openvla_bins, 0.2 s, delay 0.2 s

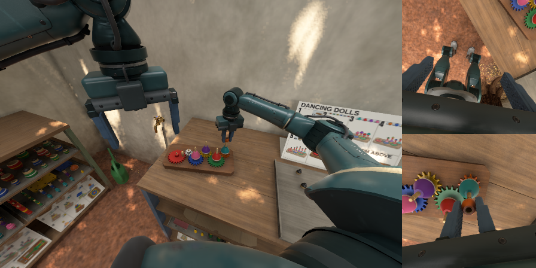R 122 24 634, 0 79 62, 98 -13 16, 22. L -112 0 277, 0 78 62, 92 -24 30, 110. Base. Camera 549, 0 -78 -62

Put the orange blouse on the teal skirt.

128 129 130 128 128 128 34 128 128 128 128 128 128 255 128 128 128
